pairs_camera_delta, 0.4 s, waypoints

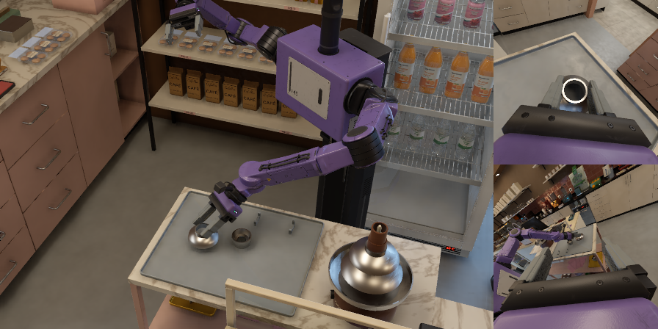R -208 -422 1941, 0 80 -59, -94 20 27, 94. L -129 183 1717, -70 70 9, -48 -57 67, 46. Camera 1319, 0 -76 -65

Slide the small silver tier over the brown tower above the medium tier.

R: position x=+1 y=-1 z=+0 rotation rx=+0.0 ry=+0.1 rz=+0.1 | L: position x=+104 y=-61 z=-121 rotation rx=+0.1 ry=-10.8 rz=-8.6 grip=-10
